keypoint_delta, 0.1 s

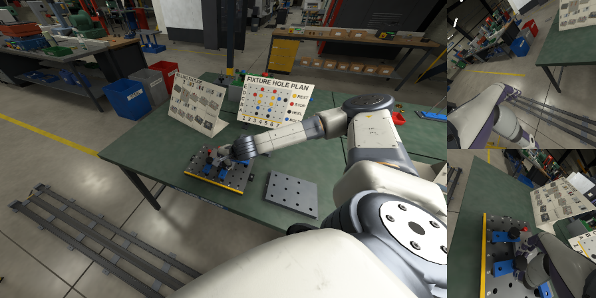R 5 538 410, 0 100 0, -52 0 86, 26, tips 13 25 124, 24 65 125, 6 68 125, -10 40 62, -21 40 56. L -579 276 24, 0 100 0, 47 0 -88, 96, tips 15 12 123, 21 -106 124, 4 -106 125, -13 -107 122, -28 -104 102. Base. Head -28 47. Camera 1492, 0 73 69, 100 0 0

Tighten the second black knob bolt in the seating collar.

R501500501487500511513500489t506535486i497483494m500481492r500500497l500500499 L500500500 B500500500
